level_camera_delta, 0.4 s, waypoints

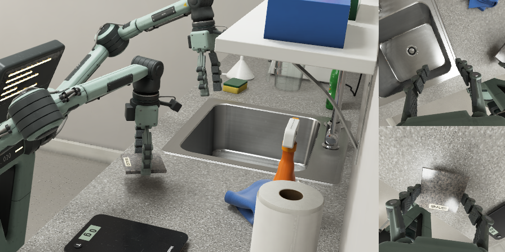R -69 650 1400, 0 100 1, 22 1 -98, 99. L 99 525 1651, 19 97 -18, -46 -7 -88, 70. Camera 1623, 3 36 93, 100 -7 0

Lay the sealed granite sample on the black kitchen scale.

R503499378499526500489 L530535421499509493486
